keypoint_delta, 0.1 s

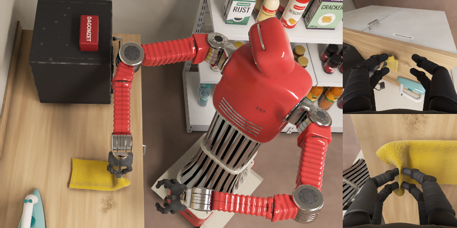R -18 1560 653, -1 100 0, -100 -1 0, 3, tips 18 -6 146, 18 12 146, -18 10 147, -18 -9 146. L 147 1472 515, -47 82 32, 2 37 -93, 51, tips 18 33 147, 18 -33 147, -18 -33 147, -18 33 147. Camera 2513, 10 86 51, 99 -12 0

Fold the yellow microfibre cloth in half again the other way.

R479470501487500500496499500t500529481i500459472m500458470r500540471 L500500500500502496500499504t500501499i500500500m500499500r500500500
